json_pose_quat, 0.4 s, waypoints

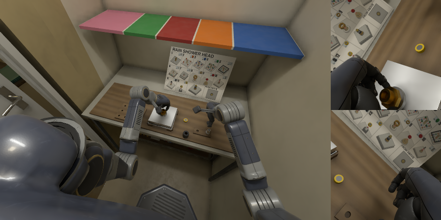R 521 -29 143, 0 -1 -100, 97 25 0, 32, tips 16 14 108, 16 79 109, 6 44 74, -10 40 66, -21 39 60. L 517 217 83, 0 0 -100, -87 49 0, 19, tips 12 -22 124, 17 -68 126, 7 -44 69, -10 -41 63, -22 -41 56. Camera 103 29 689, 56 24 -80, 39 -92 0
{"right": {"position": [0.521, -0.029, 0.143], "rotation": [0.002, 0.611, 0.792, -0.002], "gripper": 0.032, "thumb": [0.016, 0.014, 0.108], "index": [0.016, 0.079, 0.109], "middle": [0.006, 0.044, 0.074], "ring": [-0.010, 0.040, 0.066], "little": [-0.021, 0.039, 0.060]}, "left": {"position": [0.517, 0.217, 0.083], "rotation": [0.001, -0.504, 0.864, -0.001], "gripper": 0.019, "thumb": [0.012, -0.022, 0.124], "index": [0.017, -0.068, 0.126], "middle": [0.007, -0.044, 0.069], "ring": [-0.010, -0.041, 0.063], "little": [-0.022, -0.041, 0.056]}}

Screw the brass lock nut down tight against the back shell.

{"right": {"thumb": [0.015, 0.014, 0.108], "index": [0.016, 0.080, 0.109], "middle": [0.006, 0.043, 0.074], "ring": [-0.010, 0.040, 0.065]}, "left": {"rotation": [0.000, -0.503, 0.864, 0.000], "gripper": 0.004, "thumb": [0.010, -0.033, 0.122], "index": [0.020, -0.057, 0.123], "little": [-0.021, -0.041, 0.056]}}
